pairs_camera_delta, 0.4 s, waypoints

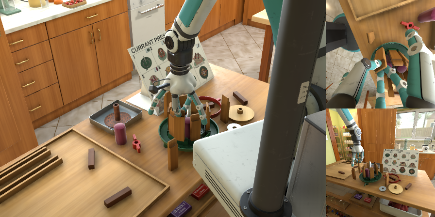R 54 10 1148, 3 83 56, 34 -53 78, 5, tips 0 -10 146, 90 -29 145, 6 8 146, -6 8 146, -90 -29 145. Base. Camera 847, -3 -83 -56

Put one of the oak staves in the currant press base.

position x=+11 y=-9 z=+25 rotation rx=+0.1 ry=+0.3 rz=-0.2 grip=-5 thumb thumb_x=+0 thumb_y=+16 thumb_z=-10 index index_x=+1 index_y=-1 index_z=+0 middle middle_x=-9 middle_y=-12 middle_z=-9 ring ring_x=+8 ring_y=-11 ring_z=-9 little little_x=+0 little_y=+0 little_z=+0 | base forward=+0 left=+0 turn_left=+0.0
